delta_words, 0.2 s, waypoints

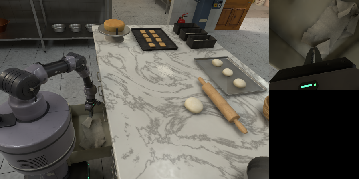R -257 1136 949, -3 100 -9, -26 -9 -96, 8. Camera 1533, 6 65 76, 100 -9 0

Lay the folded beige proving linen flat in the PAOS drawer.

R left 10 up 18 away 9 tipaway 1 ccw 14 tipleft 4 open 1
